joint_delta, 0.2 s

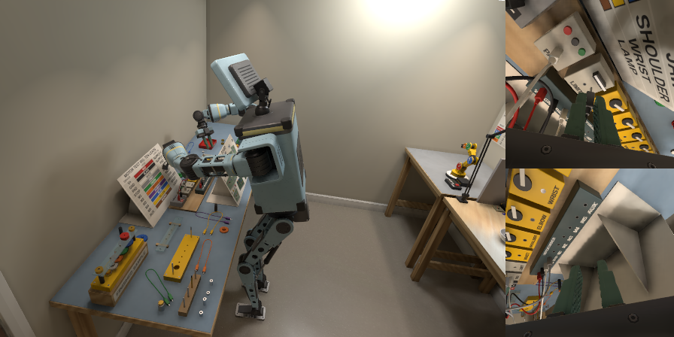R joints 100 57 -97 77 120 -97 -117, 432 -362 188, -48 36 -80, -68 -73 8, 21. L joints 85 -7 -77 46 83 -84 -82, 501 -89 106, -24 -23 -94, 74 -67 -3, 11. Torso joints 475. Base. Camera -75 1257 995, 11 -86 -49, -98 -17 8

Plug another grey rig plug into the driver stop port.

R499499500499500500499500 L487504496532491507526489 B500500500
